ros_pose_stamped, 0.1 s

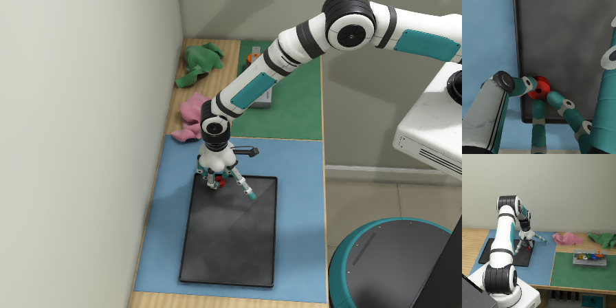R 557 392 30, 0 1 -100, 34 94 1, 22, tips 0 -18 146, 113 -37 129, 11 15 147, -11 15 146, -112 -37 130. Camera -72 1106 1307, 40 -49 -78, -80 -60 -3
pose: {position: {x: 0.5571, y: 0.3922, z: 0.0301}, orientation: {x: -0.172, y: -0.985, z: -0.003, w: 0.000}}
gripper: {position: 0.0217}
thumb: {thumb_x: 0.0000, thumb_y: -0.0184, thumb_z: 0.1463}
index: {index_x: 0.1133, index_y: -0.0368, index_z: 0.1287}
middle: {middle_x: 0.0115, middle_y: 0.0153, middle_z: 0.1469}
ring: {ring_x: -0.0115, ring_y: 0.0152, ring_z: 0.1464}
little: {little_x: -0.1120, little_y: -0.0365, little_z: 0.1300}

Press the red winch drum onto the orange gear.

pose: {position: {x: 0.5571, y: 0.3922, z: 0.0297}, orientation: {x: -0.172, y: -0.985, z: -0.004, w: 0.000}}
gripper: {position: 0.0209}
thumb: {thumb_x: 0.0000, thumb_y: -0.0176, thumb_z: 0.1467}
index: {index_x: 0.1134, index_y: -0.0370, index_z: 0.1286}
middle: {middle_x: 0.0105, middle_y: 0.0143, middle_z: 0.1469}
ring: {ring_x: -0.0109, ring_y: 0.0150, ring_z: 0.1459}
little: {little_x: -0.1133, little_y: -0.0366, little_z: 0.1286}
